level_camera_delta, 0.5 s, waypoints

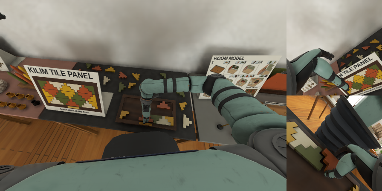R 24 574 189, 0 100 0, -14 0 -99, 47, tips 12 9 105, 17 68 105, 3 69 105. L -396 115 277, 0 100 0, 8 0 -100, 81, tips 13 10 103, 18 -89 104, 3 -90 105. Base. Head -5 56. Camera 629, 1 86 51, 100 -1 0

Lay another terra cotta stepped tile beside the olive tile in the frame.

R500516501500500500485t504534491i500479495m501486497 L500500500500500500500 B500500500
